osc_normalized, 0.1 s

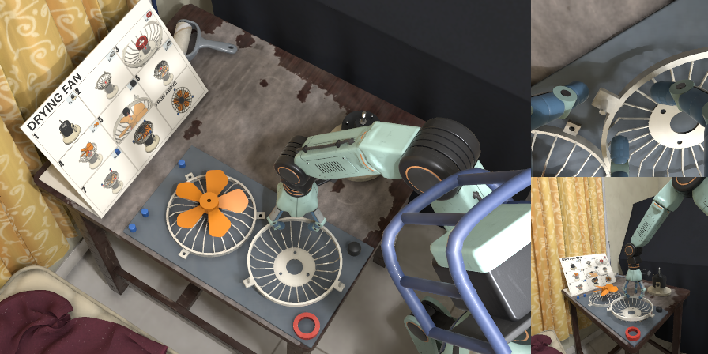R 441 60 62, 0 0 -100, -62 79 0, 59, tips 0 -38 146, 32 19 146, -32 19 146. Base. Camera -31 670 1664, 32 -35 -88, -76 -65 -2

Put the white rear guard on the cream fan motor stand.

[0.003, 0.002, -0.010, 0.005, 0.004, -0.005, 0.16, 0.000, 0.000, 0.000, 0.000, 0.000, 0.000, 0.000, 0.000, 0.000, 0.000, 0.000, 0.000]
